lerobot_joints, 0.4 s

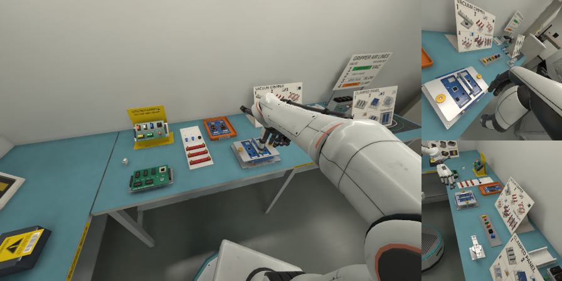R joints -18 -4 113 -54 63 56, 574 70 183, 0 0 -100, 80 -60 0, 67, tips 21 22 177, 34 111 178, 9 111 178, -14 57 94, -31 55 84. Torso joints 473. Base. Head 18 42. Camera 20 183 667, 71 23 -67, 31 -95 0
{"j1.pos": -18.5, "j2.pos": -4.2, "j3.pos": 112.9, "j4.pos": -54.5, "j5.pos": 63.5, "j6.pos": 55.7, "grip.pos": 49, "thumb_x.pos": 21.0, "thumb_y.pos": 22.1, "thumb_z.pos": 176.5, "index_x.pos": 34.0, "index_y.pos": 110.7, "index_z.pos": 178.2, "middle_x.pos": 8.8, "middle_y.pos": 110.8, "middle_z.pos": 178.0, "ring_x.pos": -14.1, "ring_y.pos": 56.9, "ring_z.pos": 93.8, "little_x.pos": -30.7, "little_y.pos": 55.4, "little_z.pos": 84.2, "t1.pos": 473.5, "forward.pos": 0.0, "left.pos": 0.0, "turn_left.pos": 0.0, "pan.pos": 18.1, "tilt.pos": 42.1}

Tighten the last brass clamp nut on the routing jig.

{"j1.pos": -16.2, "j2.pos": -7.2, "j3.pos": 114.7, "j4.pos": -51.8, "j5.pos": 60.4, "j6.pos": 49.8, "grip.pos": 53, "thumb_x.pos": 21.2, "thumb_y.pos": 20.6, "thumb_z.pos": 176.5, "index_x.pos": 34.0, "index_y.pos": 112.9, "index_z.pos": 178.2, "middle_x.pos": 8.8, "middle_y.pos": 113.5, "middle_z.pos": 178.0, "ring_x.pos": -14.1, "ring_y.pos": 57.4, "ring_z.pos": 93.4, "little_x.pos": -30.4, "little_y.pos": 55.3, "little_z.pos": 84.2, "t1.pos": 473.5, "forward.pos": -0.1, "left.pos": -0.1, "turn_left.pos": 0.0, "pan.pos": 18.1, "tilt.pos": 42.1}
